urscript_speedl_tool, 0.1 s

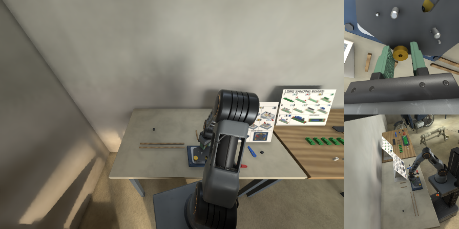R 218 685 435, 1 100 0, -82 1 -57, 32. Base. Camera 1615, 0 68 73, 100 0 0

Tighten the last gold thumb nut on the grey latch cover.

speedl(in_tool([0.004, -0.005, 0.002, 0.01, -0.01, -2.18]), a=5)
rq_move(169)
set_base([0.000, 0.000, 0.00])
